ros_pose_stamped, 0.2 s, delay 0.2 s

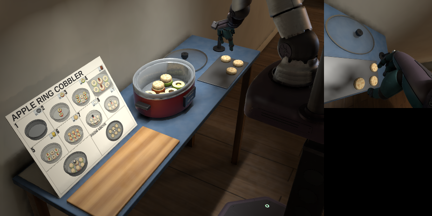R 437 -323 165, -12 -20 -97, 85 -52 0, 39, tips 15 9 125, 15 83 125, 6 43 74, -10 40 66, -22 39 60. Base. Camera -172 1027 890, 47 -66 -59, -82 -57 -2
pose: {position: {x: 0.4366, y: -0.3234, z: 0.1655}, orientation: {x: 0.866, y: 0.487, z: -0.102, w: 0.056}}
gripper: {position: 0.0392}
thumb: {thumb_x: 0.0154, thumb_y: 0.0092, thumb_z: 0.1247}
index: {index_x: 0.0150, index_y: 0.0834, index_z: 0.1254}
middle: {middle_x: 0.0062, middle_y: 0.0433, middle_z: 0.0743}
ring: {ring_x: -0.0101, ring_y: 0.0400, ring_z: 0.0659}
little: {little_x: -0.0215, little_y: 0.0388, little_z: 0.0596}
base: {forward: 0.0000, left: 0.0000, turn_left: 0.000}

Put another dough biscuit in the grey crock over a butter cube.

pose: {position: {x: 0.4182, y: -0.3630, z: 0.0855}, orientation: {x: 0.903, y: 0.413, z: -0.112, w: 0.050}}
gripper: {position: 0.0391}
thumb: {thumb_x: 0.0154, thumb_y: 0.0090, thumb_z: 0.1247}
index: {index_x: 0.0150, index_y: 0.0836, index_z: 0.1254}
middle: {middle_x: 0.0062, middle_y: 0.0431, middle_z: 0.0742}
ring: {ring_x: -0.0101, ring_y: 0.0400, ring_z: 0.0661}
little: {little_x: -0.0213, little_y: 0.0388, little_z: 0.0596}
